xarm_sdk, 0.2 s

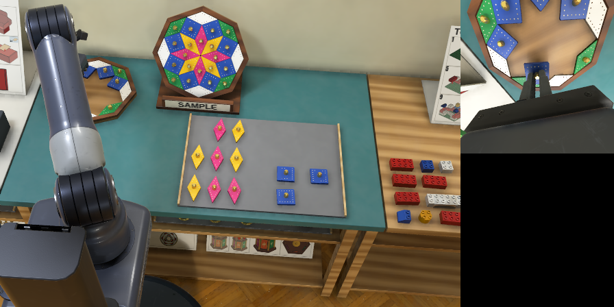R 611 199 74, 0 0 -100, -15 -99 0, 11. Base. Camera -560 -291 1296, 61 0 -79, 5 -100 4
arm.set_servo_cartesian([610.9, 199.0, 74.4, 179.7, 0.2, -8.8])
arm.set_gripper_position(85)
base.move(0.0, 0.0, 0.0)

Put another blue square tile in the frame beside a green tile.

arm.set_servo_cartesian([624.7, 231.2, 68.0, 180.0, 0.0, -9.9])
arm.set_gripper_position(3)
